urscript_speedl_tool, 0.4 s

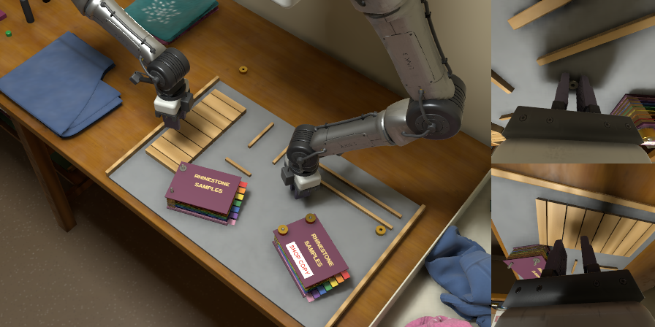R -170 1259 1039, 0 100 0, 31 0 95, 26. L 134 1345 888, 0 100 0, 33 0 -94, 16. Base. Camera 2185, 0 81 58, 100 0 0

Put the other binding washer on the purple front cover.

speedl(in_tool([0.000, 0.000, 0.000, 0.00, 0.00, 0.00]), a=5) # right
rq_move(184) # right
speedl(in_tool([-0.109, -0.020, -0.112, 0.00, 0.01, 0.48]), a=5) # left
rq_move(255) # left
set_base([0.000, 0.000, 0.000])
